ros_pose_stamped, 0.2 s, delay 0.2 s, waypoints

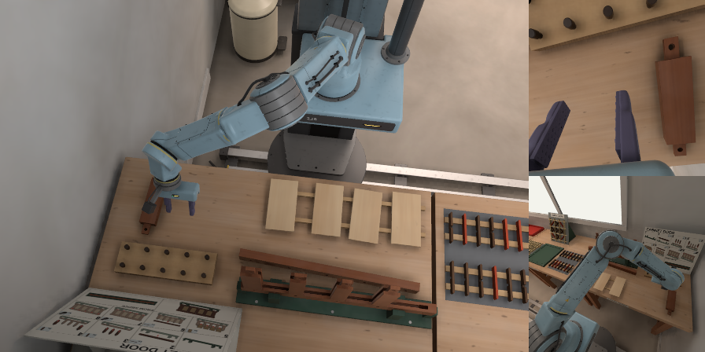R 540 -393 104, 42 0 -91, -1 -100 -1, 52. Base. Camera 940 -58 1287, -40 -8 -91, -14 99 -2
pose: {position: {x: 0.5402, y: -0.3930, z: 0.1039}, orientation: {x: -0.977, y: 0.006, z: -0.215, w: 0.002}}
gripper: {position: 0.0519}
base: {forward: 0.0000, left: 0.0000, turn_left: 0.000}

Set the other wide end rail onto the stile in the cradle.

pose: {position: {x: 0.4781, y: -0.4637, z: 0.0967}, orientation: {x: -0.998, y: 0.009, z: -0.065, w: 0.001}}
base: {forward: 0.0000, left: -0.0002, turn_left: 0.000}
